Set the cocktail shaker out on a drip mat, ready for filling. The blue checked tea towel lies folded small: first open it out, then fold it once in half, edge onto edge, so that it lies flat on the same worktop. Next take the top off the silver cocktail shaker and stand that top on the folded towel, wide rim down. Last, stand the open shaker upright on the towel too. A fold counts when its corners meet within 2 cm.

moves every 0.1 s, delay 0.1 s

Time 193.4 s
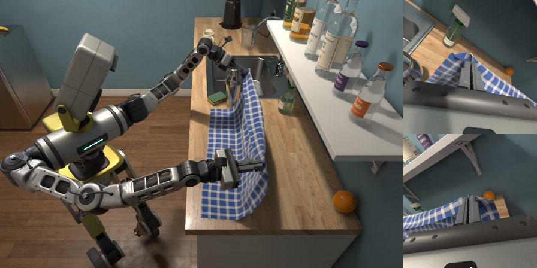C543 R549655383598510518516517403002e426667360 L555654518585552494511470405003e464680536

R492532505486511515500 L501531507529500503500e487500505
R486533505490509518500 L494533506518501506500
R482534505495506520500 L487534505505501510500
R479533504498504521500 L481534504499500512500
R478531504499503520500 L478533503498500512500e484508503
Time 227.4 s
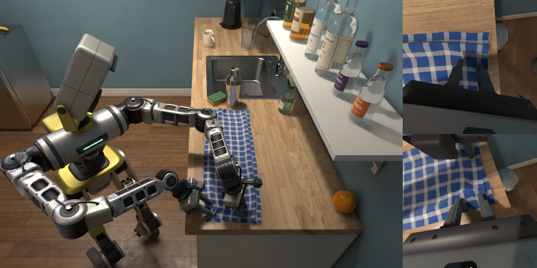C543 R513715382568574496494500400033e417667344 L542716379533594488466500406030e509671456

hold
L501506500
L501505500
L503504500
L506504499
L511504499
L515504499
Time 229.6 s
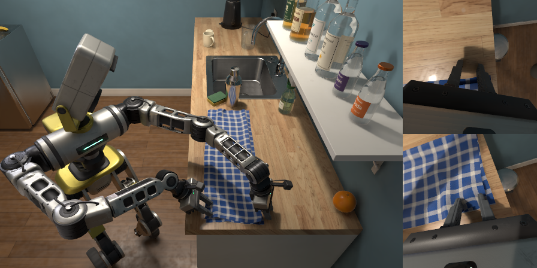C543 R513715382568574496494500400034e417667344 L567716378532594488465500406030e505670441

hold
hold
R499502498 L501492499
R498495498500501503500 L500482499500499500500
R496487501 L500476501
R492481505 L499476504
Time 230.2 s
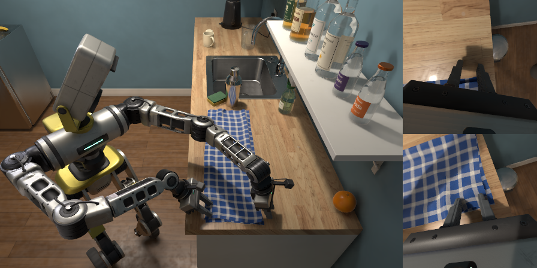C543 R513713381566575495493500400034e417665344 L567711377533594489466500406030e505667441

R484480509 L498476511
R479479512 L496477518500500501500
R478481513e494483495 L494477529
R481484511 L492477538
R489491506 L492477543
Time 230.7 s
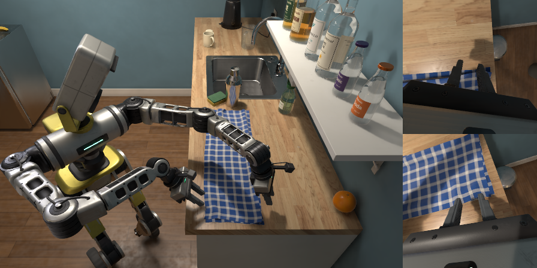C543 R503702387566575495493500400034e413657341 L564697389532594488466500406030e509663455

R496498503 L492478541
L493483534
L495488525
L497494513
hold
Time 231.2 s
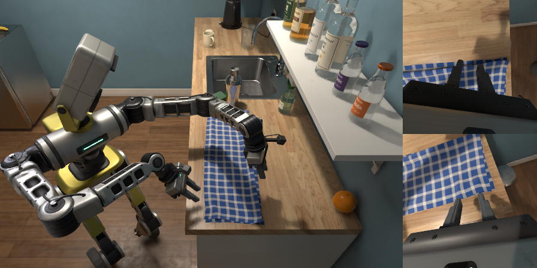C543 R502701388566575495493500400034e413657341 L561689405532594488466500406030e510662471

hold
hold
R495491500 L496500512500498499500e499498515
R490481500 L491499525500496499500
R485472500 L485498541500494498500
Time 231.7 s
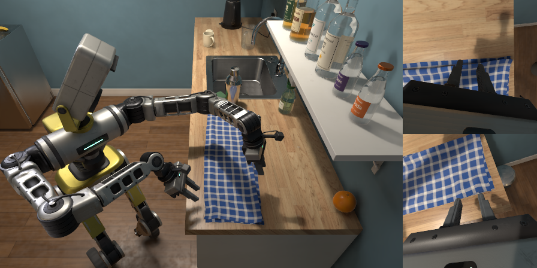C543 R499696388566575495493500400034e412654340 L558689412534594490470500405030e510661477

R483470500 L481498551500492498500
R483468500 L478498558500491498500
R483468501 L477498560500490498500
R485473500 L477499560500490498500
R489481500 L477499561500491498500
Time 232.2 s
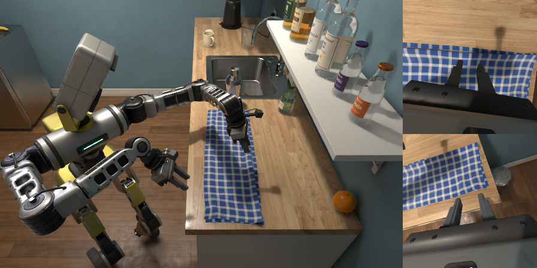C543 R491681388566575495493500400034e406646337 L548688439539592495485501401030e501664505

R494490500 L477498561500491498500
L477498561500490498500
L477498560501490498500e459505543
L477498561501490498500e456508539
L477498561500491498500e451511533
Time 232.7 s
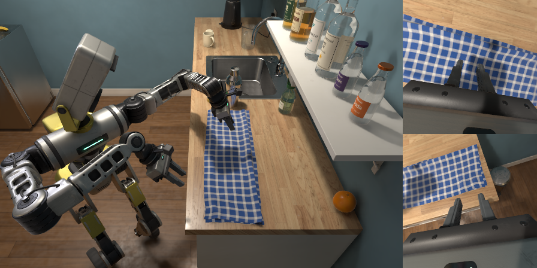C543 R489679388566575495493500400034e405645337 L534686475545589503504501400030e480667529

L477498561500491498500
L477498560500490498500e443503527
L477498560500490498500
L478498558500491498500e440498516
L480498554500492498500
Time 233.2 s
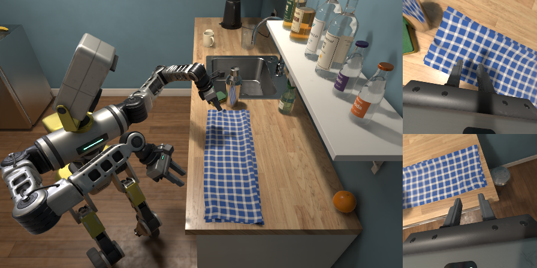C543 R489679388566575495493500400034e405645337 L522685506547588510521500402030e449669542

L484498542501493498500
L489499529501495499500
L495500515
L498500505500499500500
L500500500
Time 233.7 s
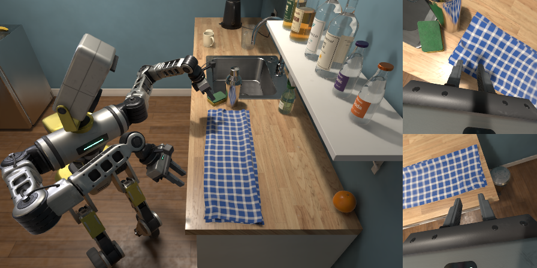C543 R489679388566575495493500400034e405645337 L518685517548587513526500404030e437671543

hold
hold
L500500500
hold
L500499501
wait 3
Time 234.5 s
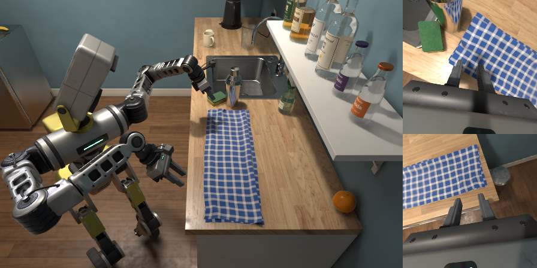C543 R489679388566575495493500400034e405645337 L518685517548587513527500404030e437671543

L503489504501497498540
L507477509503494495540
L511466513504491492535
L514459516505490491500e517489499
L517457521505488490500
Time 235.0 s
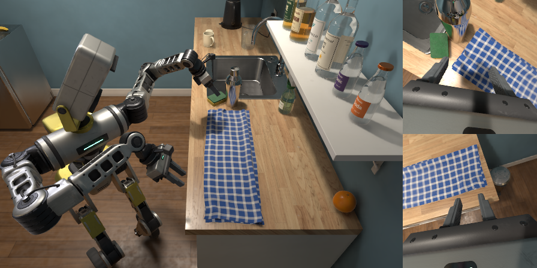C543 R489679388566575495493500400034e405645337 L522671522554581524538502407085e442666543

L520460524505488489500
L524467529505488489500
L527475532505489489500
L524484528505492491500
L517489521504494493500
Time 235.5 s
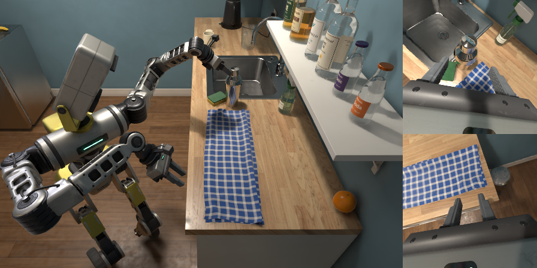C543 R489679388566575495493500400034e405645337 L535655538561566543556501417085e448660542

L509494511
hold
hold
hold
L506508505
L513515509
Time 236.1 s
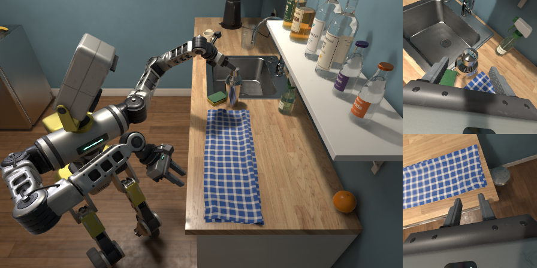C543 R489679388566575495493500400034e405645337 L537655540562564544558500418085e449660542

L517520512e504508500
L518520512
R500500500 L518521512
L517520512
L515519511
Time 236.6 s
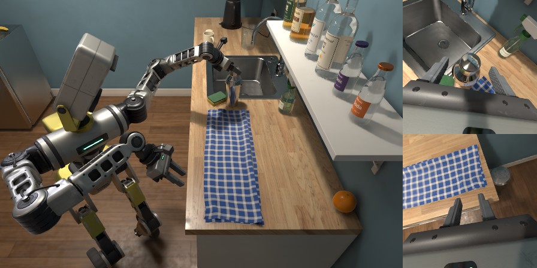C543 R489679388566575495493500400034e405645337 L546665546562565544558500418085e451662541

L513516510500500499460
L508509506500500499460
L503503502500500500460
L500500500500500500481
hold
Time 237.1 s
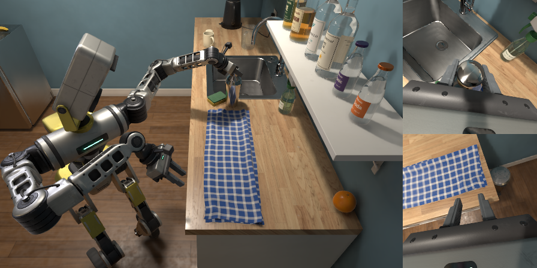C543 R489679388566575495493500400034e405645337 L550670550562564544558500418045e452663541

hold
hold
hold
L500487499
L500475497
L499470489e514494496
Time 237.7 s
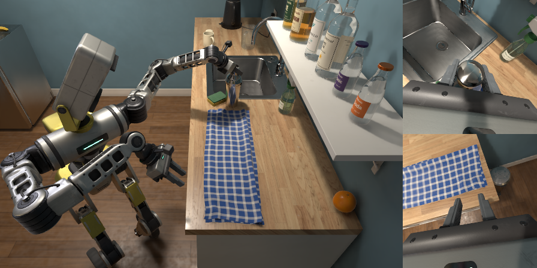C543 R489679388566575495493500400034e405645337 L550665549562564544558500418045e453662541

L497473480e516494495
L496483465e515495495
L495494452e515497495
L494502445
L494506444500501500500
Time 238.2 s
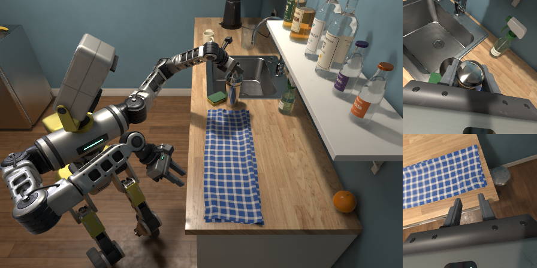C543 R489679388566575495493500400034e405645337 L548658529563564545558500418045e461660538

L494513445500505501500
L495519446499509501500
L495523448499510500500
L496524448500510500500
L495525448500510500500e517504492
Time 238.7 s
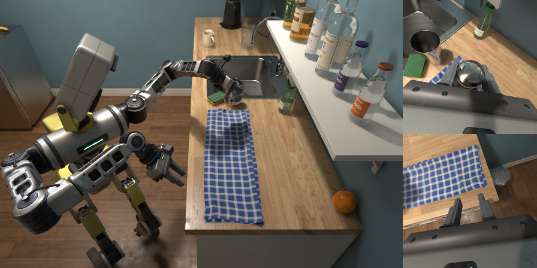C543 R489679388566575495493500400034e405645337 L545669498569564534544500410045e468660535

L495525448500510501500e521506490
L495524448500511500500
L495525448499511500500
L495525448499510500500
L495524448500510501500
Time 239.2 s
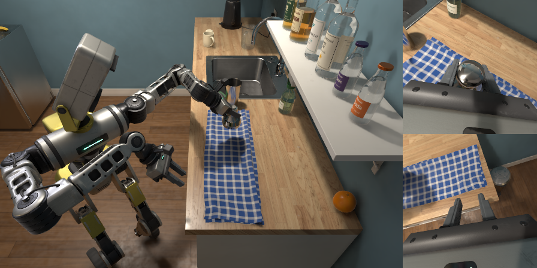C543 R489679388566575495493500400034e405645337 L543681473574564522529500404045e481662528

L495524450500510500500
L495525454500509500500
L495525465500507500500
L497524478500504500500
L499524491
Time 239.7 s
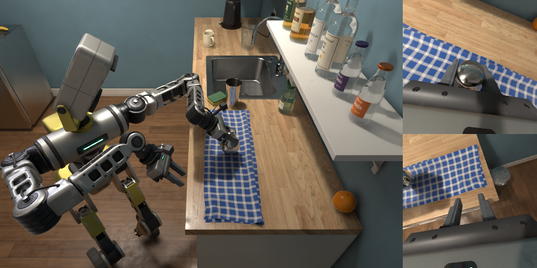C543 R489679388566575495493500400034e405645337 L541696452576564512515500401045e492667517

L500522498
L500517500
L499511500
L499506500
hold
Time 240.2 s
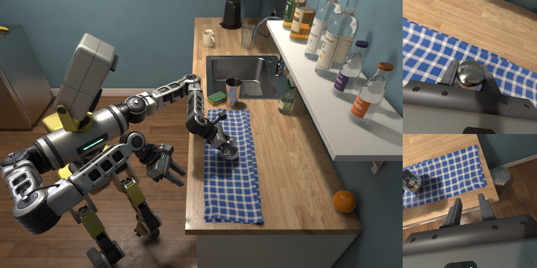C543 R489679388566575495493500400034e405645337 L540703452576564512515500401045e493667517

hold
hold
L500499500500501500540
hold
L500500500
hold
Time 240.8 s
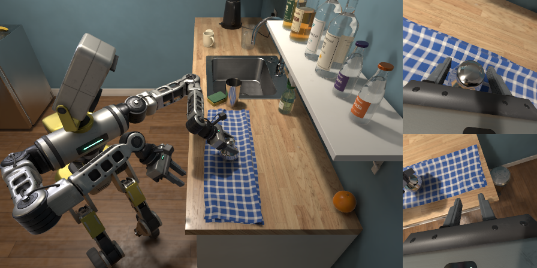C543 R489679388566575495493500400034e405645337 L540702452576564511514500401085e492667517

L496494500
L489484499
L483473498
L479468497
L481468506500498500525
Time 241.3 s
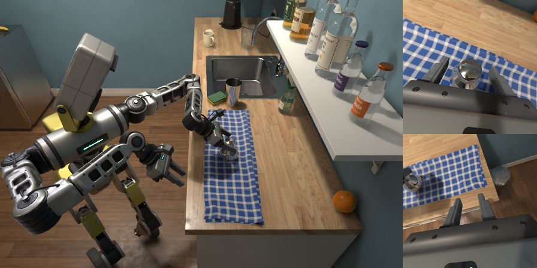C543 R489679388566575495493500400034e405645337 L535694451576564511514500401085e493667516

L485472522500496500500
L492478538500493501500
L498484549500492500500e463489534
L502489555500491500500e454491536
L503491557500491500500
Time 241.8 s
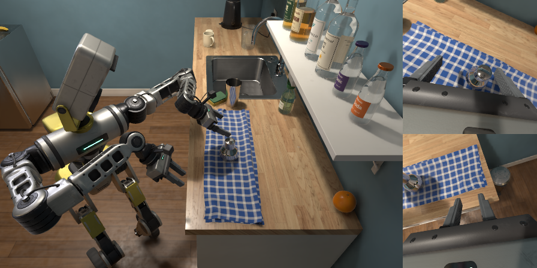C543 R489679388566575495493500400034e405645337 L530682471574564519526500403110e478662530

L503491557500491500500
L503490556500491500500
L503490557500491500500e455501517
L503491557500491500500e460503512
L502491557500491500500e464504509
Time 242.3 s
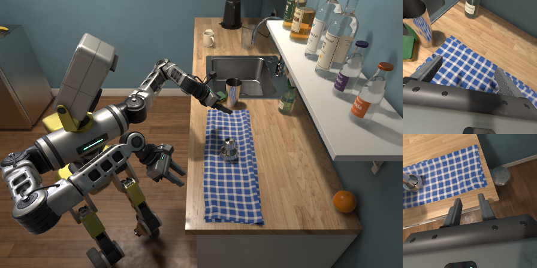C543 R489679388566575495493500400034e405645337 L532677498570565530539500408110e453661541

L502490556501491500500e470502506
L502490556501491500500e474501504
L503490556500491500500e480501502
L502491550500492500500e485500501
L502493540500494500500e489500501
